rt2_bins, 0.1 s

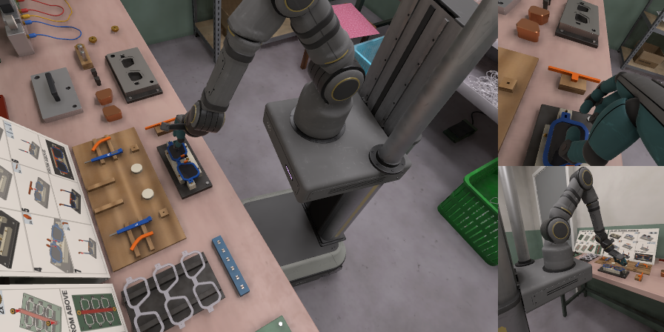R 431 -88 866, 40 6 -92, -13 -98 -12, 12, tips 15 22 91, 15 57 91, 5 36 62. Base. Camera 461 498 1580, -23 -52 -82, -95 29 9

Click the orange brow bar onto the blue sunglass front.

0 128 125 128 129 125 114 218 128 128 128 128 128 128 128 128 128 128 128 128
